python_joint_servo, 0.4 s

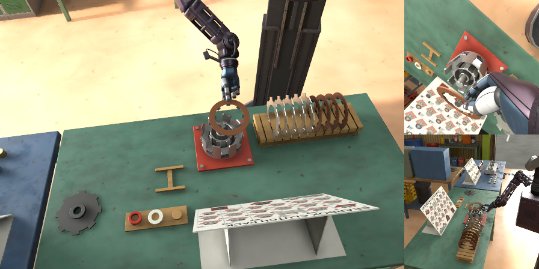R joints 89 58 -138 122 -16 -48 -66, 501 -209 182, 97 23 4, 4 1 -100, 0, tips 13 34 105, 21 44 106, 4 44 105, -9 36 47, -18 35 43. Torso joints 803. Base. Camera 1153 -118 912, -56 -17 -81, -20 98 -6
arm.servo_j([1.559, 1.020, -2.401, 2.123, -0.274, -0.845, -1.151])
arm.gripper.move(0.000)
arm.move_thumb(0.013, 0.034, 0.105)
arm.move_index(0.021, 0.044, 0.106)
arm.move_middle(0.004, 0.044, 0.105)
arm.move_ring(-0.009, 0.036, 0.047)
arm.move_little(-0.018, 0.035, 0.043)
torso.move(0.803)
base.move(0.000, 0.000, 0.000)

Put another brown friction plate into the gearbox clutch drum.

arm.servo_j([1.198, 1.084, -2.152, 1.863, -0.709, -0.658, -0.985])
arm.move_thumb(0.014, 0.054, 0.096)
arm.move_index(0.018, 0.034, 0.101)
arm.move_middle(0.004, 0.037, 0.101)
